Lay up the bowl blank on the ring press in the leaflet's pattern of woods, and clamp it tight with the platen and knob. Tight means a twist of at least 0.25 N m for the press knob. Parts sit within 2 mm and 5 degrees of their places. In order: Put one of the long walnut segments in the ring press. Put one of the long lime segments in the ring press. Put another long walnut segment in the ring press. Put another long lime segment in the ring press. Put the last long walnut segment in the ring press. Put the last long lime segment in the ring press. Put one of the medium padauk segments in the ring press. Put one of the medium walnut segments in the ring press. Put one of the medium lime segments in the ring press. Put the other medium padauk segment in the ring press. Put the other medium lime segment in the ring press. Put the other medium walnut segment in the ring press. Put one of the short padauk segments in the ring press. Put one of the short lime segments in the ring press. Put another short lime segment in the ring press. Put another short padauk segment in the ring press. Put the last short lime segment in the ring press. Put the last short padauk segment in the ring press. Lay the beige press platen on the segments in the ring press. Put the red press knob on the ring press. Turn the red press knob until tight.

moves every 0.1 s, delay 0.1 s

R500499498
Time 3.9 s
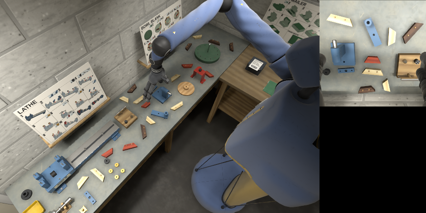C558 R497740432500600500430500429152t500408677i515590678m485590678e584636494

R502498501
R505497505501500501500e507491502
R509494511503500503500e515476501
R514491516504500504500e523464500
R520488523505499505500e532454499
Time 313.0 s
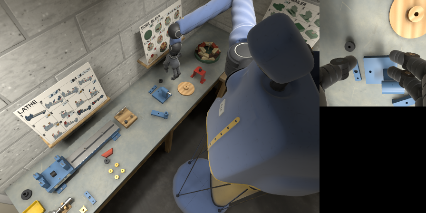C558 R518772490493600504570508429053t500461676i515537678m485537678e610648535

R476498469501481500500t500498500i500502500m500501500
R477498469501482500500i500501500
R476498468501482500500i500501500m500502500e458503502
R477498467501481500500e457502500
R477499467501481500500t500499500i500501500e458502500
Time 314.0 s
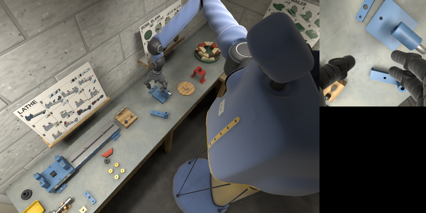C558 R491772456492600502599509493059t500459676i515540678m485540678e559653533

R481500463501482500500
R481501465501482500500
R481501465501481500500i500501500m500501500
R482500464500481500500
R482500464500482501500t500499500i500502500m500501500e462503484
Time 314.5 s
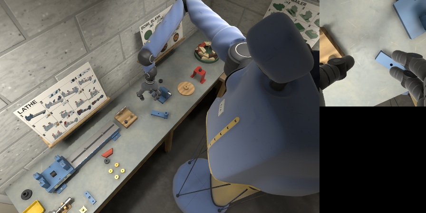C558 R480773436492600501596508528061t500457676i515541678m485541678e533657524

R481501464501482501500e462502482
R481500464501481501500e464504480
R481500464501481501500e465503479
R482504465501482500500t500499501m500501501e465504478
R481501466501482501500e464492476
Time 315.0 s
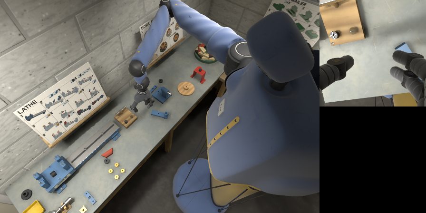C558 R471774419491600500582508557063t500457676i515543678m485542678e514658515

R482500466501481501500m500501500e465488475
R482501467501482501500e469496475
R482502467501482501500
R483501469501481501500
R484500469501481501500
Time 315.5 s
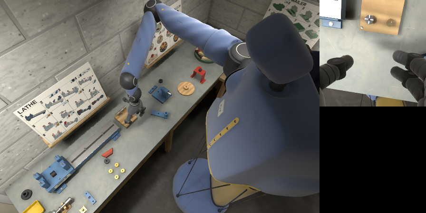C558 R460776401490600499557507582065t500456677i515543678m485543678e494655499

R484502470502482501500
R484502470502482501500
R483502469501482501500e479500475
R483503469501481501500
R482504469501481501500
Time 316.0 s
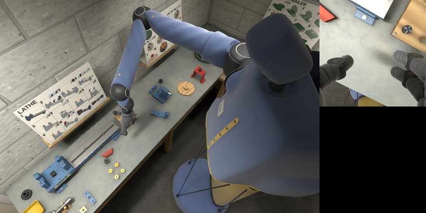C558 R449778383490599498521504598065t500456677i515543678m485543678e477656481

R480505469501482501500
R477506469501482501500
R475508469501482501500
R474513469501483502500
R474518471501485502500
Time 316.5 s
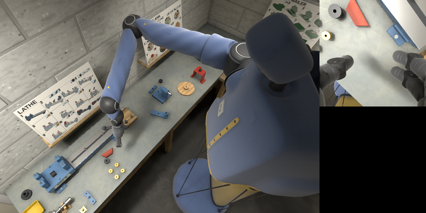C558 R436782366490599497486502599065t500456677i515543678m485543678e467658464

R477518477501489502500e488509476
R482515484500492501500e492507483
R488511489500495501500
R493507494500498501500
R497502496
